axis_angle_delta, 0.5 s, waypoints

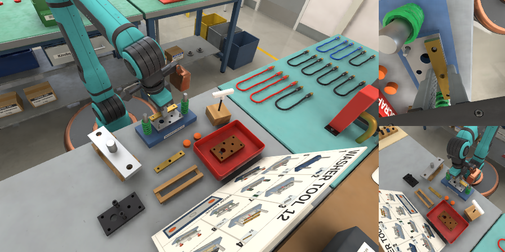R 453 131 66, -3 19 -98, -99 -14 0, 18. Camera 892 -63 575, -51 37 -77, 52 85 6

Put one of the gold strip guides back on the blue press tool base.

position: 0.0 -0.1 -0.7; rotation: 0.17 -0.95 0.25 0.2; gripper: 0.0
